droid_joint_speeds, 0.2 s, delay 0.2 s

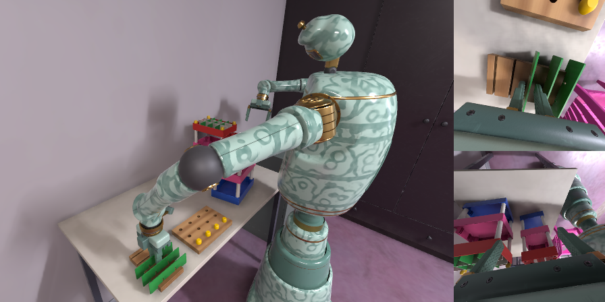R joints 86 82 -88 102 -90 90 -103, 398 -371 303, -1 50 -87, -100 -2 0, 110. L joints 79 59 -121 76 -101 52 -97, 423 462 44, 0 0 -100, -98 20 0, 20. Torso joints 400. Base. Camera 4 827 679, 39 -82 -42, -89 -45 4

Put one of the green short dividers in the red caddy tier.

[0.00, 0.00, 0.00, 0.00, 0.00, 0.00, 0.00, 0.00, 0.01, 0.01, 0.00, 0.01, 0.00, 0.01, 0.00, 1.00, 0.000, 0.000, 0.000, 0.00]
